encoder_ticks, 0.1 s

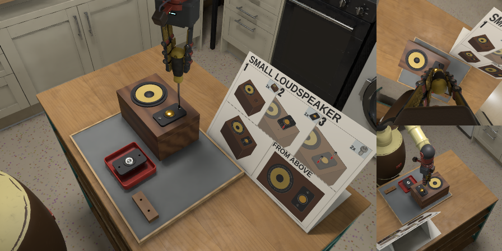R joints 14 14 20 77 0 69 -30, 628 -152 297, -1 0 -100, 28 -96 0, 31. Torso joints 255. Camera 120 -608 803, 52 43 -74, 64 -77 0
2212,2202,2280,2923,2047,2836,1701,31,255

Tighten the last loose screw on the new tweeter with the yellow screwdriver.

2217,2201,2282,2926,2053,2830,2034,21,255
